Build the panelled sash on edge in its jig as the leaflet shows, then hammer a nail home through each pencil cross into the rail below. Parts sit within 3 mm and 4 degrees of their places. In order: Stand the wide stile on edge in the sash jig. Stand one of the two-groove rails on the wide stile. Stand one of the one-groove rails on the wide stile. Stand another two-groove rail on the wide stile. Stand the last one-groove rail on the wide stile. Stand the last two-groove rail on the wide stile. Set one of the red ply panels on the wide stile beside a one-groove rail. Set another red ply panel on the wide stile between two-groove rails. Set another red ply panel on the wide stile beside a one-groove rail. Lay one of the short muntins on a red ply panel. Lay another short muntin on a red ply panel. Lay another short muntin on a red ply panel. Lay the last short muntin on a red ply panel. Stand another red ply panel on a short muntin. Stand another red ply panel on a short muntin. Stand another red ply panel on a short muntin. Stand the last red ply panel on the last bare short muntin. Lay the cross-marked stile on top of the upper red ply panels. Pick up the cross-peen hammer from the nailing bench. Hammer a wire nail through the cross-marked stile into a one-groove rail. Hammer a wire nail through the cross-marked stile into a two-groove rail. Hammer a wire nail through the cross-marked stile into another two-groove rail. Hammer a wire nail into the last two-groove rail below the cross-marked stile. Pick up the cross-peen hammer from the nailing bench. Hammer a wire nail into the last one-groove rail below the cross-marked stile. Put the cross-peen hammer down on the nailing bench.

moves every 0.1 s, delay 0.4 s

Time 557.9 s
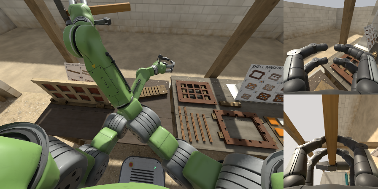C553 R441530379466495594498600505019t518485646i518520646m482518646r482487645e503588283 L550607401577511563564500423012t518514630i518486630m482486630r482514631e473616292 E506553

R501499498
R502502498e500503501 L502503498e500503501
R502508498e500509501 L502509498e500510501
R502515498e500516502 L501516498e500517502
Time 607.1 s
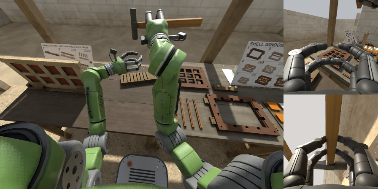C553 R511538365493500600508600501019t519486646i518521646m482517645r482485646e530609277 L496574368586497551551495414022t518524640i518485635m482494629r482506629e450624276 E506553

hold
Ri499453469m499456469r499542473
hold
L502499499
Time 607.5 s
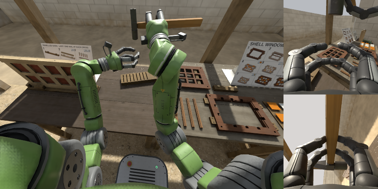C553 R511538365493500600508600501019t519486646i518521646m482517645r482485646e530609277 L494570366587500549549496413022t518524640i518485635m482494629r482506629e449621278 E506553

hold
Ri499453469m499456469r499542472
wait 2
B500502500
B500507500
B501514500
B502521500
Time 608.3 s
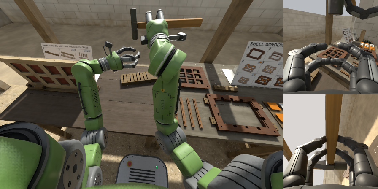C553 R511538365493500600508600501019t519486646i518521646m482517645r482485646e530608277 L494570366587500549549496413022t518524640i518485635m482494629r482506629e449621278 E506553

B502529500
B502537500
B503543500
B504549500
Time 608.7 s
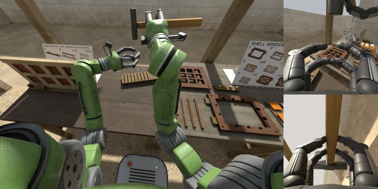C553 R511537365493500600508600501019t519486646i518521646m482517645r482485646e529609277 L494570366587500549549496413022t518524640i518485635m482494629r482506629e448621279 E506553

B504554500
B504559500
B504562500
B505565500
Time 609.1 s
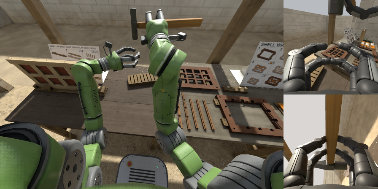C553 R511538365493500600508600501019t519486646i518521646m482517645r482485646e530609277 L494570366587500549549496413022t518524640i518485635m482494629r482506629e448621278 E506553

B505568500
B505570500
B505570500
B505570500
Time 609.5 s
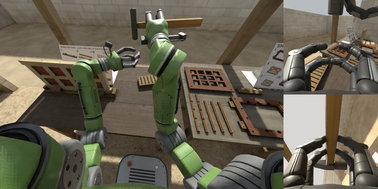C553 R511538365493500600508600501019t519486646i518521646m482517645r482485646e530609277 L494570366587500549549496413022t518524640i518485635m482494629r482506629e448621278 E506553

Ri499453468m499456468r499542472 B505569500
Ri499453468m499456468r499542472 B504567500
Ri499453469m499456469r499542472 B504564500
Ri499453469m499456469r499542472 B504560501
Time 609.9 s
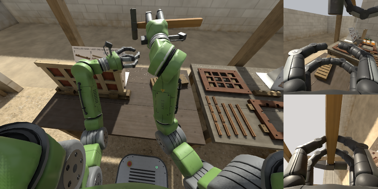C553 R511538365493500600509600501019t519486646i518521646m482517645r482485646e530608277 L494570366587500549549496413022t518524640i518485635m482494629r482506629e449621278 E506553

Ri499453469m499456469r499542472 B504556501
Ri499453469m499456469r499542472 B504550500
Ri499453469m499456469r499542472 B503545500
Ri499453469m499456469r499542472 B503538500
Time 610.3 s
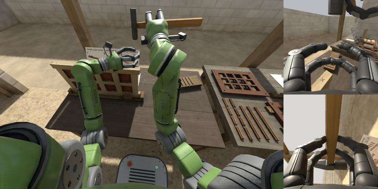C553 R511538365493500600509600501019t519485646i518520646m482516645r482485646e531609277 L494570366587500549549496413022t518524640i518485635m482494629r482506629e449621278 E506553

Ri499453469m499456469r499542472 B502532500
Ri499453469m499456469r499542472 B502525500
Ri499453469m499456469r499542472 B501517500
Ri499453469m499456469r499542472 B501509500
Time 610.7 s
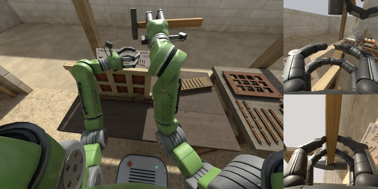C553 R511538365493500600509600501019t519485646i518520646m482516645r482485646e531609277 L495570366587500549549496413022t518524640i518485635m482494629r482506629e450621278 E506553

Ri499453469m499456469r499542472
Ri499453469m499456469r499542472
Ri499453469m499456469r499542472
Ri499453469m499456469r499542472
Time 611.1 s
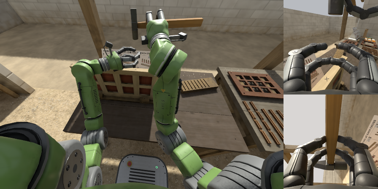C553 R512538365493500600509600501019t519485646i518520646m482516645r482485646e531609277 L495570366587500549549496413022t518524640i518485635m482494629r482506629e450621278 E506553

Ri499453469m499456469r499542472
Ri499453469m499456469r499542472
Ri499453469m499456469r499542472
Ri499453469m499456469r499542472
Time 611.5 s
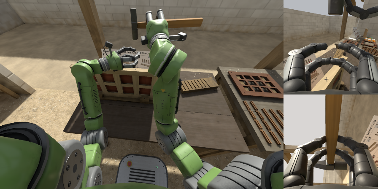C553 R511538365493500600508600501019t519485646i518520646m482516645r482485646e530609277 L494570366587500549549496413022t518524640i518485635m482494629r482506629e448621278 E506553

Ri499453469m499456469r499542472
Ri499453469m499456469r499542472
R500500499i499453469m499456469r499542472 L500501499
R499509500i499453469m499456469r499542472 L498510500
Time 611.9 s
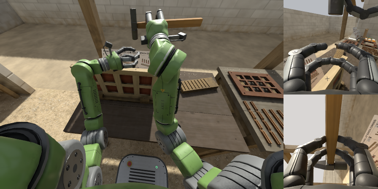C553 R511538365493500600509600501019t519485646i518520646m482516645r482485646e530608277 L494570366587500549549496413022t518524640i518485635m482494629r482506629e449621278 E506553

R498519500i499453469m499456469r499542472 L497520501
R497523501i499453469m499456469r499542472 L496523501
R497520501i499453469m499456469r499542472 L497520501
R499511500i499454469m499456469r499542472 L498511500
R500503499i499454469m499456469r499542472
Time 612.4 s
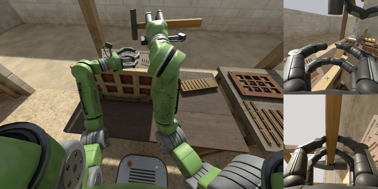C553 R511540366493500600509600501019t519485646i518520646m482516645r482485646e531611275 L494573367587500549549496413022t518524640i518485635m482494629r482506629e449623277 E506553

Ri499454469m499456469r499542472
Ri499454469m499456469r499542472 L501500499
Ri499454469m499456469r498542472
R501498497501502501500i499454469m499456469r498542472 L502502498501501501500
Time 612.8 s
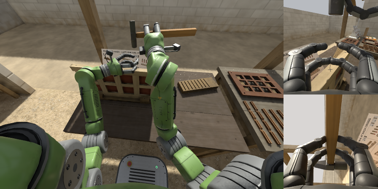C553 R510547366493500600508600501019t519485646i518520646m482516645r482485646e532616273 L492580367587500549549496413022t518524640i518485635m482494629r482506629e449625275 E506553

R501497496501504502500i499454469m499456469r498542472 L503503498502501501500
Ri499454469m499456469r498542472 L503504498
R501498498i499454469m499456469r498542472 L502503498
Ri499454469m499456469r498542472 L501504498
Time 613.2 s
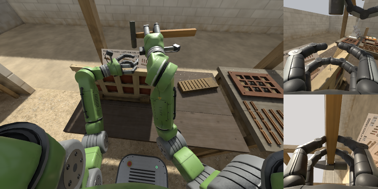C553 R510547366494500600508600501019t519485646i518520646m482516645r482485646e532616273 L493580367587500549549497413022t518524640i518485635m482494629r482506629e449625275 E506553

Ri499454469m499456469r498542472 L501506499
Ri499454469m499456469r498542472 L500507499
Ri499454469m499456469r498542472 L500509499t500503499i500496501
Ri499454469m499456469r498542472 Lr500499499
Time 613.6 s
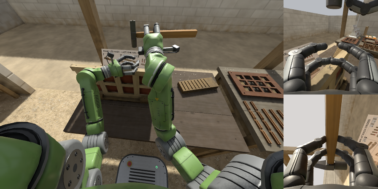C553 R510547366496499600507600501019t519485646i518520646m482516645r482485646e531616272 L493582367588500548548498412022t518524640i518485635m482494629r482506629e449626274 E506553

Ri498454469m499456469r498542472
Ri498454469m499456469r498542472 Lt500503500i500496501
Ri498454469m499456469r498542472 Lt500504500
R501510499i498454469m499456469r498542472 Li500496501
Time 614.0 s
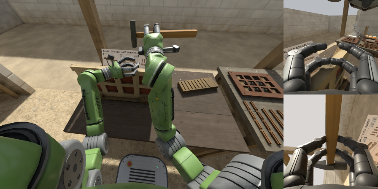C553 R510547366496499600507600501019t519485646i518520646m482516645r482485646e531616273 L493585367588500548548498412027t518526640i518483635m482494629r482506629e449627273 E506553

R501569500t501528485i498454469m499456469r498542472
R501614500i498454469m499456469r498542472
R501549499i498454469m499457468r498543471
R502442498t500528485i498454469m499457469r498542472
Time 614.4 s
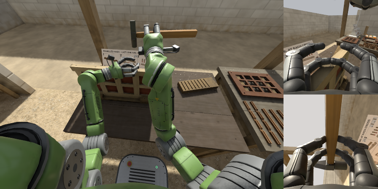C553 R510548366496499600507600501019t519485646i518520646m482516645r482485646e531616272 L493585367588500548548498412035t518530639i518479636m482494629r482507629e449627273 E506553

R500410498i498455470m499457470r498543471
R499438496t500529484i499455471m499458470r498543471
R500472497i499455471m499458470r498544471
Ri499455471m499458470r499544471
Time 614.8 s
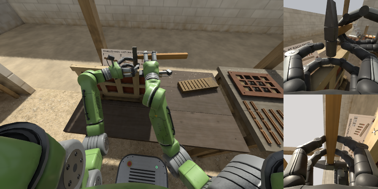C553 R510563367497498600507600502019t519485646i518520646m482516645r482484646e535626265 L493585367588500548548498413037t518531639i518477637m482494629r482507629e449627273 E506553

Ri499455471m499458470r499544471
R501498498i499455471m499458470r499543471
Ri499455471m499458470r499543471 L501499499t500502500i500497501
Ri499455471m499458470r499544471 Lt500501500i500499500m500501500r500499500
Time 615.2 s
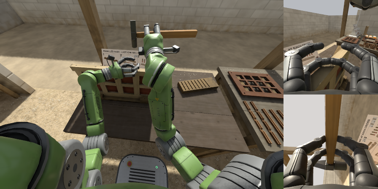C553 R510547366496499600507600501019t519485646i518520646m482516645r482484646e531616273 L493585367588500548548498412037t518531639i518477637m482494629r482507629e449627273 E506553

Ri499455471m499458470r499544471 Lt500500501m500499500r500501500
Ri499455471m499458470r499544471 Lt500501502i500500499m500498500r500502500
Ri499455471m499458471r499544471 Lt500502503i500498499m500497500r500503500
Rt500530484i499455471m499458471r499544471 Lt500503504i500497500m500497500r500503500
Ri499455471m499458471r499544471 Lt500506506i500492498m500488501r500512501
Ri499455471m499458471r499544471 Lt500512505i500486501m500478501r500522501
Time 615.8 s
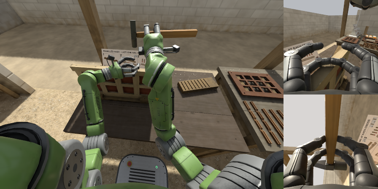C553 R510547366496499600507600501019t519485646i518520646m482516645r482484646e531616273 L493585367588500548548498412039t518531640i518476637m482494629r482507629e449627273 E506553

Ri499455471m499458471r499544471 Lt500516503i500483508m500474512r500525512
Ri499455471m499458471r499544471 Lt500518500i500483511m500473516r500526516
Ri499455471m499458471r499544471 Lt500518499i500484508m500475513r500525513
Ri499455472m499458471r499544471 Lt500514499i500489504m500481506r500519506
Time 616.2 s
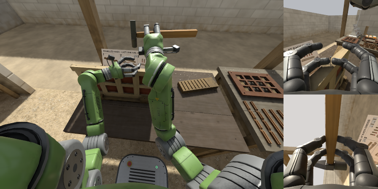C553 R510547366496499600507600501019t519485646i518520646m482516645r482484646e531616273 L493585367588500548548498412050t518537646i518471635m482486630r482515630e449627273 E506553

Ri499455472m499458471r499544471 Lt500507499
Ri499455472m499458471r499544471 Li500497500
Ri499455472m499458471r499544471 Lt500498500
Ri499455472m499458471r499544471 Lt500497500
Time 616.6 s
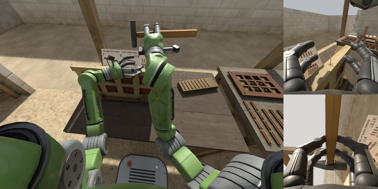C553 R510547366496499600507600501019t519485646i518520646m482516645r482484646e531616273 L493585367588500548548498412094t518560647i518449646m482453646r482548646e449627273 E506553

Ri499455472m499458471r499544471 Lt500496500
Lt500496500
Lt500496500
Lt500496500
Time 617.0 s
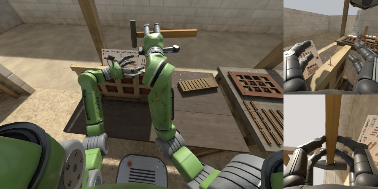C553 R510547366496499600507600501019t519485646i518520646m482516645r482484646e531616273 L493585367588500548548498412101t518562647i518445647m482446647r482555647e449627273 E506553

hold
R501499499500501501500 L498498497t500498500
R500504501498506500500 L488494492
R500509503495512500500 L475490485501500500500
R498512503494518499500i499455471m499458471r499544470 L461486478
R497511500495522499500 L453483473
R495506493497525499500 L448481470500501500500
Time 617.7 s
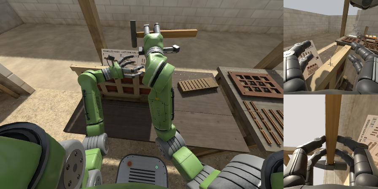C553 R510547366498499600507600501019t519485646i518520646m482516645r482484646e530615273 L492585367588500548548498412095t518556647i518445647m482446647r482555647e449627272 E506553

R493499486499527500500 L447481469
R491492479503526500500 L448482470
R489488475505523500500t499530483i499456472m499458471r499544470 L451483471
R490486475506518500500 L461486476
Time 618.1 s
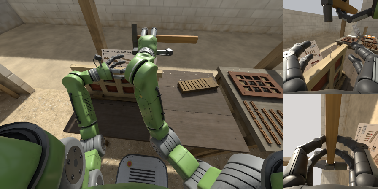C553 R510553367524507597508599491019t519485646i518520646m482516645r482484646e521612273 L476579358587499549549499413094t518555647i518445647m482445647r482555647e444625270 E506553

R492488479505513500500 L473489482
R497493488503507500500 L486493491
hold
L501499499
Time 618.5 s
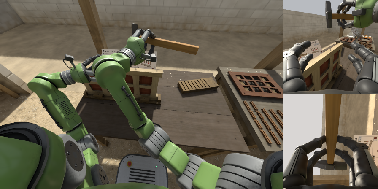C553 R507550359555503584506600493019t519485646i518520646m482516645r482484646e510605273 L455573346587499549549498413094t518555647i518445647m482445647r482555647e437622269 E506553

R501499499
R499500497501500500500
R494506489503498500500
R492524485505497499500
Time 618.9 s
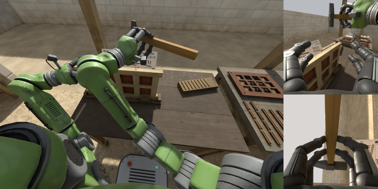C553 R506547355562500579506600496019t519485646i518520646m482516645r482484646e508604273 L450570343588500548548498412094t518555647i518445647m482445647r482555647e434621270 E506553

R501579499
R513616514
R508544507i499456472m499458472r499544470
R495436488
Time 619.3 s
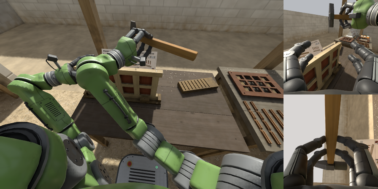C553 R504550352560498580507600498019t519485646i518520646m482516645r482484646e510609270 L450571343588500548548498412094t518555647i518445647m482445647r482555647e434621270 E506553

R487400480
R491428483
R497477493t500531483i499456473m499458473r499544470
R505521502
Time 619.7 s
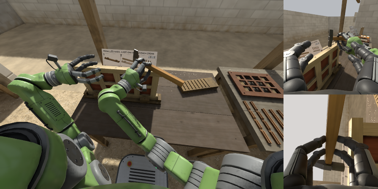C553 R505572354560495580507600501019t519484646i518519645m482516644r482484646e514617267 L449571343588500548548498412094t518555647i518445647m482445647r482555647e434621270 E506553

R513586516
R517619522
R507543507
R493435486
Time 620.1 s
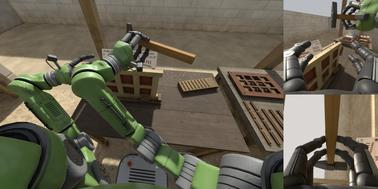C553 R502548350560496580507600500019t519484646i518519645m482516644r482484646e508607270 L450571343588499548548498412094t518555647i518445647m482445647r482555647e435621270 E506553

R486401479i499457474m499461474r499547467
R491426483t500531482i499457474m499459473r499545468
R498475493e493484502 Le500501501
R505517502
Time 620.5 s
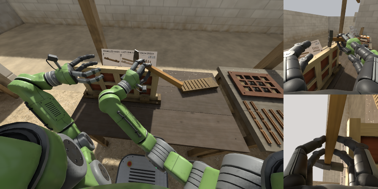C553 R505574354560495580507600501019t519484647i518519645m482515645r482483647e515618266 L449570343588500548548498412094t518555647i518445647m482445647r482555647e433621270 E506553

R513584516
R517618522
R507544507
R493434486
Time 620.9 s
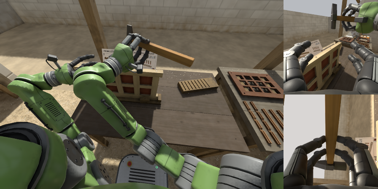C553 R502552350560496580507600500019t519484647i518519645m482515645r482483647e511610269 L450571343588499548548498412094t518555647i518445647m482445647r482555647e435621270 E506553

R486399479i499457474m499462475r499547467
R490424483i499457474m499460474r499545468
R498474493
R506519502
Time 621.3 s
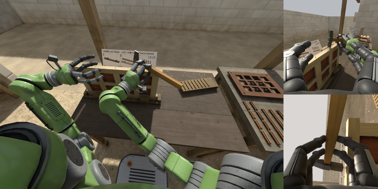C553 R505575354560495580507600501019t519484646i518519645m482515644r482483646e515619266 L449571343588500548548498412094t518555647i518445647m482445647r482555647e433621270 E506553

R514586516
R517619522
R507543506
R492433486
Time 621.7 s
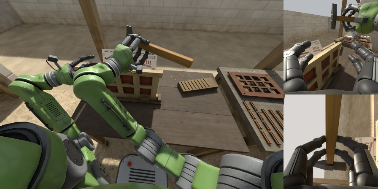C553 R502552350560496580507600500019t519484646i518519645m482515644r482483646e511611269 L450571343588499548548498412094t518555647i518445647m482445647r482555647e435621270 E506553

R485398479t499532482i499457474m499462476r499548467
R490419482i499456474m499460474r499545468
R497458490
hold
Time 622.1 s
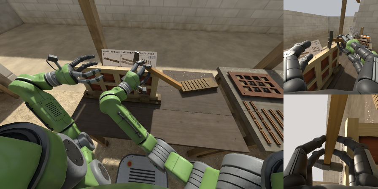C553 R505576354560495580507600501019t519484646i518519645m482515644r482483646e515619266 L449571343588500548548498412094t518555647i518445647m482445647r482555647e433621270 E506553

R503498500
hold
R500498498
R500500498
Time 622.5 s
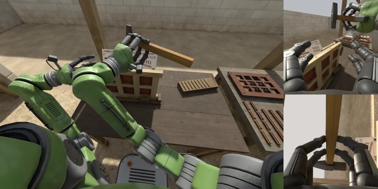C553 R502549349560496580507600500019t519484646i518520646m482515644r482483646e508608270 L450571343588499548548498412094t518555647i518445647m482445647r482555647e435621270 E506553

R502511500500500500500
R505532504499500499500
R512586515
R517619521
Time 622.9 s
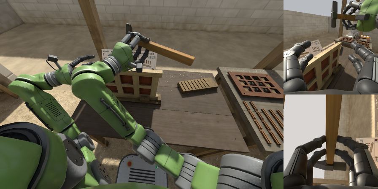C553 R502549349560496580508600500019t519484646i518520646m482515644r482483646e508608269 L450571343588500548548498412094t518555647i518445647m482445647r482555647e434621270 E506553

R508544507
R493435487m500458473r500543470
R485398479t498531482m500461475r500546468
R490422483i500455473m500459474r500544470
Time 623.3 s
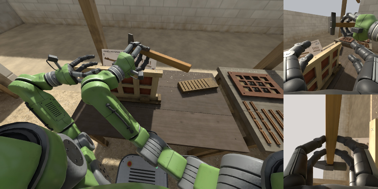C553 R505573354559496580509600498019t519484646i518519646m482516645r482485645e520623265 L450571343588500548548498412094t518555647i518445647m482445647r482555647e434621270 E506553

R498472493e492482503 Le500501500
R506520503
R514587516
R517620521
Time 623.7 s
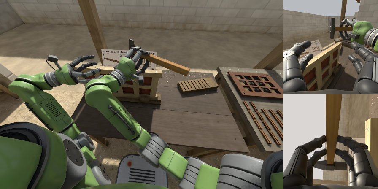C553 R502555350560496580509600499019t519485646i518520646m482516645r482484645e509610269 L449571343588499548548498412094t518555647i518445647m482445647r482555647e434621270 E506553

R507544506
R492433486
R485397479r500546468
R490419483t500531482i500455472r500544469
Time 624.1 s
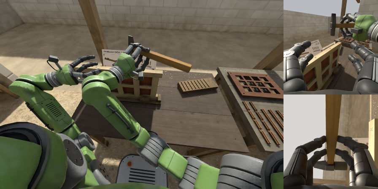C553 R505574354560496580509600498019t519485646i518520646m482516645r482485645e520623264 L450571343588500548548499412094t518555647i518445647m482445647r482555647e434622270 E506553

R498472493
R506520503
R514588517
R518620522
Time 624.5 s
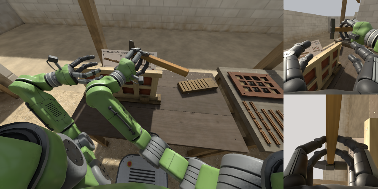C553 R502556350560496580509600499019t518485646i518520646m482516645r482485646e509610268 L449572343588499548548498412094t518555647i518445647m482445647r482555647e434622270 E506553

R507544506
R492434485m500458473r500543470
R484396478m500461475r500546468
R490418483m500459474r500544469
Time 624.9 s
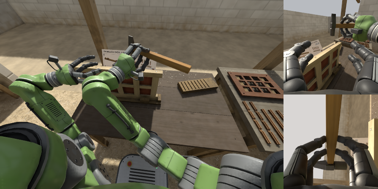C553 R505574354560496580509600498019t519485646i518520646m482516645r482485646e520624264 L450571343588500548548498412094t518555647i518445647m482445647r482555647e434622270 E506553

R498470493
R506521503
R514590517
R518621522
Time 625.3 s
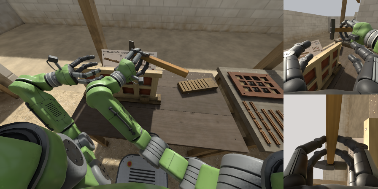C553 R502556350560496580509600499019t519485646i518520646m482516645r482484646e509610269 L449572343588499548548498412094t518555647i518445647m482445647r482555647e434622270 E506553

R508544506
R492433486m500458473
R484395479m500461475r500547467
R489414482m500459474r500544469
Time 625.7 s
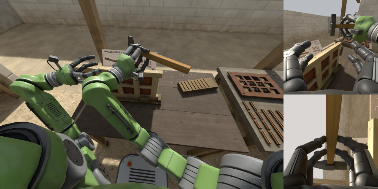C553 R504575354560496580509600498019t519485646i518520646m482516645r482484646e520624264 L450571343588500548548498412094t518555647i518445647m482445647r482555647e434622270 E506553

R496454490
R502482495
hold
R502499499
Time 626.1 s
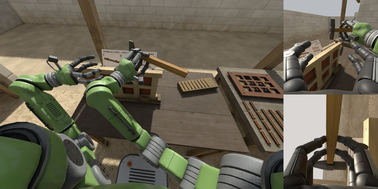C553 R502560351560496580508600499019t519485646i518520646m482516645r482484646e511614267 L449572343588500548548498412094t518555647i518445647m482445647r482555647e434622270 E506553

hold
hold
hold
R504515503499500502500
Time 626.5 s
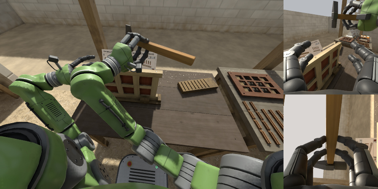C553 R501549349560496580509600498019t519485646i518520646m482516645r482484646e507608269 L450571343588500548548498412094t518555647i518445647m482445647r482555647e434622270 E506553

R508539509497500504500
R514592518
R517621522
R507546507
